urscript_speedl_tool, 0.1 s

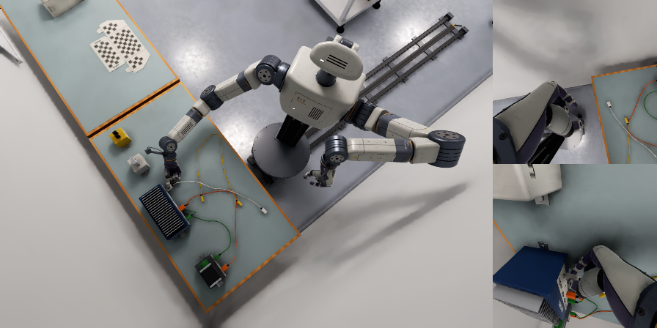R -325 1409 224, 2 7 -100, 2 100 8, 0, tips 15 36 123, 16 57 125, 7 45 63, -10 43 56, -22 42 51. L 300 1043 197, -51 86 3, -72 -45 53, 13, tips 15 -27 124, 15 -67 126, 7 -43 74, -10 -40 66, -21 -39 59. Base. Camera 1450, 5 97 24, 100 -5 0

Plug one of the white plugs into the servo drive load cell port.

speedl(in_tool([0.004, -0.001, 0.006, 0.00, 0.00, 0.00]), a=5) # right
rq_move(255) # right
set_thumb([0.000, 0.000, 0.000]) # right
set_index([0.000, 0.000, 0.000]) # right
set_middle([0.000, 0.000, 0.000]) # right
set_ring([0.000, 0.000, 0.000]) # right
set_little([0.000, 0.000, 0.000]) # right
speedl(in_tool([0.000, 0.000, 0.000, 0.00, 0.00, 0.00]), a=5) # left
rq_move(223) # left
set_thumb([0.000, 0.000, 0.000]) # left
set_index([0.000, 0.000, 0.000]) # left
set_middle([0.000, 0.000, 0.000]) # left
set_ring([0.000, 0.000, 0.000]) # left
set_little([0.000, 0.000, 0.000]) # left
set_base([0.000, 0.000, 0.00])
